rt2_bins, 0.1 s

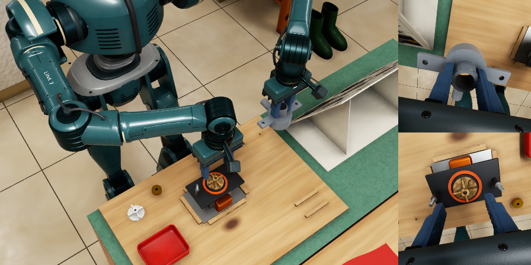R 512 -2 158, 0 0 -100, -1 -100 0, 56. L 485 221 200, 0 0 -100, -1 -100 0, 31. Base. Camera 959 -367 1103, -48 34 -81, 57 82 0

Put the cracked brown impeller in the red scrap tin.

0 129 127 119 128 128 128 126 128 128 128 128 128 128 204 128 128 128
